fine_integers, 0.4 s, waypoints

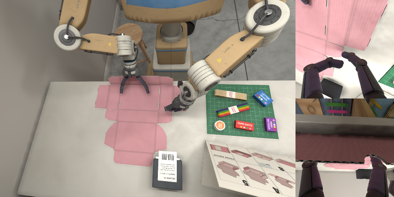R 354 -190 821, 57 1 -82, -1 100 0, 126, tips 0 -74 146, 0 74 147. L 460 33 852, 7 -25 -97, -26 93 -26, 0, tips 0 -1 146, 0 -11 108. Base. Camera 659 20 1573, -33 -16 -93, -8 99 -15
35418,-18980,82114,-152,25333,83,12610,0,-7433,14615,0,7393,14668,45982,3329,85166,-4179,30561,-4016,0,0,-55,14600,0,-1098,10800,0,0,0

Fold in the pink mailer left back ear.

35437,-19080,81718,-148,25333,77,12610,0,-7406,14653,0,7384,14675,47472,3145,82734,-4190,30495,-4025,0,0,-37,14558,0,-1065,10854,10,-26,-1
